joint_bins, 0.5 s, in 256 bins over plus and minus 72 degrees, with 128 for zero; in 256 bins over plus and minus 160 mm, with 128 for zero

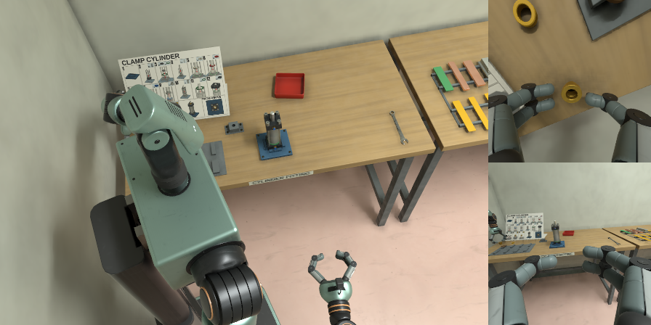R joints -18 18 95 111 -69 -14, 383 -116 1083, 34 94 -3, 94 -34 0, 34, tips 0 -26 129, 12 25 131, -12 25 131. L joints -38 53 27 119 -45 -44, -48 726 873, 0 0 -100, -71 -71 0, 41, tips 0 30 129, 12 -28 131, -12 -28 131. Torso joints 943. Base. Camera 68 -492 2317, 14 53 -84, 92 -39 -9

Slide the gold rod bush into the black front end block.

128 128 128 128 128 128 69 128 128 128 128 128 128 128 128 128 123 129 134 130 131 131 82 128 128 128 128 128 128 128 128 128 128 128 128 128
